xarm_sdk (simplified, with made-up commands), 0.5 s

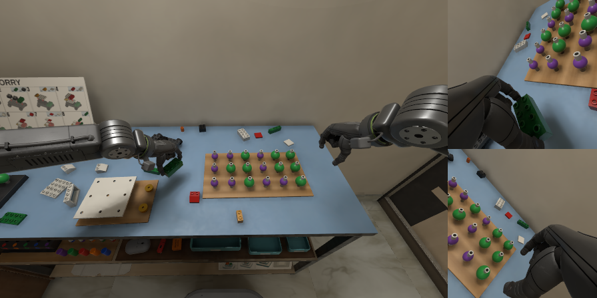R 433 -271 198, 0 -1 -100, 98 17 -1, 30, tips 13 10 105, 12 69 105, 5 36 63, -8 34 55, -18 33 50. L 481 168 88, -1 -1 -100, -82 57 1, 40, tips 13 -3 105, 13 -73 106, 5 -38 53, -9 -35 48, -18 -34 43. Base. Head 0 46. Camera 133 0 521, 70 0 -72, 0 -100 0
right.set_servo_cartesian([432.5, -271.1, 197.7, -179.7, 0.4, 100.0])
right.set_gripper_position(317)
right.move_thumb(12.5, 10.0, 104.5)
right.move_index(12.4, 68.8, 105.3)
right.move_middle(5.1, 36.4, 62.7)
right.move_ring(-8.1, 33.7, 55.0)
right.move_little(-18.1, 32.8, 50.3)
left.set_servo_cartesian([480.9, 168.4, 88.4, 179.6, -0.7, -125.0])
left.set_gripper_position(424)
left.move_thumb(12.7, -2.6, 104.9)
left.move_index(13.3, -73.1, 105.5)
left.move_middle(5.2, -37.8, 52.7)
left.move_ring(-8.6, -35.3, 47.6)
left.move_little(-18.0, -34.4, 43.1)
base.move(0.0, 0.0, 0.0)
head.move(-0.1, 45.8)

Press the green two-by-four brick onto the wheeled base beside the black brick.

right.set_servo_cartesian([432.5, -271.1, 197.7, -179.7, 0.3, 100.0])
right.set_gripper_position(319)
right.move_thumb(12.2, 9.8, 104.5)
right.move_index(12.4, 68.9, 105.3)
right.move_middle(5.1, 36.4, 62.9)
right.move_ring(-8.1, 33.8, 54.5)
right.move_little(-18.0, 32.8, 50.4)
left.set_servo_cartesian([610.8, 204.2, 84.8, 179.7, -0.2, -112.5])
left.set_gripper_position(264)
left.move_thumb(13.9, -22.1, 104.5)
left.move_index(14.6, -52.0, 103.4)
left.move_middle(5.2, -37.9, 52.7)
left.move_ring(-9.0, -35.6, 47.2)
left.move_little(-17.8, -34.6, 42.8)
